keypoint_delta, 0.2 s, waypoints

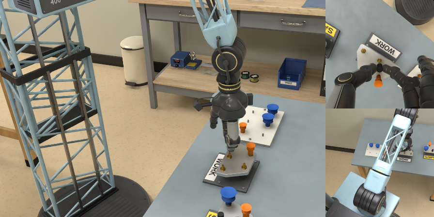R 136 743 1007, 0 100 0, -8 0 100, 10, tips 0 -18 175, 30 100 174, 0 15 177, -30 100 174. Camera 1709, -4 52 85, 100 8 0

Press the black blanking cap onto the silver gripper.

R500504500499500510501500490t500514495i500500500m500479491r500500500
